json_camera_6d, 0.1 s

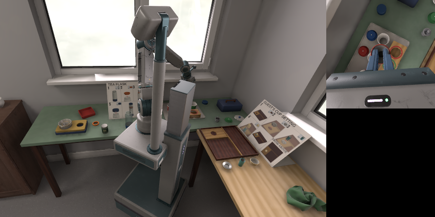R 226 -188 1455, 31 54 78, 69 44 -58, 11. Base. Camera 917, 7 -82 -56
{"arm": {"position": [0.226, -0.188, 1.455], "rotation": [0.652, -0.721, 0.235, 0.691, 0.438, -0.576], "gripper": 0.011}, "base": [0.000, 0.000, 0.000]}

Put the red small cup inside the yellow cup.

{"arm": {"position": [0.160, -0.220, 1.444], "rotation": [0.577, -0.763, 0.292, 0.772, 0.392, -0.501], "gripper": 0.016}, "base": [0.000, 0.000, 0.000]}
